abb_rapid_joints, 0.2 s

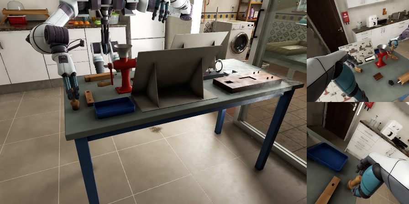R joints 81 36 -40 74 41 -68 21, 943 -338 868, 0 0 -100, 100 0 0, 50, tips 21 23 154, 34 93 155, 9 93 155. L joints 79 71 -29 136 75 -80 64, 570 230 1130, 0 -34 -94, -100 1 0, 113, tips 22 9 153, 34 -124 155, 9 -124 155. Torso joints 428. Base. Camera 1776 -312 1230, -81 35 -47, 39 92 1
T_ROB_R: MoveAbsJ [80.8,36.4,-39.8,73.5,41.3,-68.5,20.6], vmax, fine, tool0;
T_ROB_R: g_MoveTo 49.6;
T_ROB_R: Set_thumb [21.3,23.1,153.5];
T_ROB_R: Set_index [33.8,93.1,154.6];
T_ROB_R: Set_middle [9.3,93.2,154.6];
T_ROB_L: MoveAbsJ [78.9,70.9,-29.4,136.5,75.0,-79.8,63.9], vmax, fine, tool0;
T_ROB_L: g_MoveTo 112.7;
T_ROB_L: Set_thumb [21.5,8.7,153.2];
T_ROB_L: Set_index [33.5,-124.4,154.9];
T_ROB_L: Set_middle [9.4,-124.4,154.8];
Set_torso [428.1];
Set_base [0.0,0.0,0.0];

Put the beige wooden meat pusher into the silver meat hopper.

T_ROB_R: g_MoveTo 40.1;
T_ROB_R: Set_thumb [21.3,29.1,153.5];
T_ROB_R: Set_index [33.8,88.1,154.6];
T_ROB_R: Set_middle [9.3,88.2,154.6];
T_ROB_L: g_MoveTo 112.6;
T_ROB_L: Set_thumb [21.6,9.2,153.2];
T_ROB_L: Set_index [33.6,-124.3,154.9];
T_ROB_L: Set_middle [9.5,-124.5,154.8];
Set_base [-0.1,0.0,0.0];
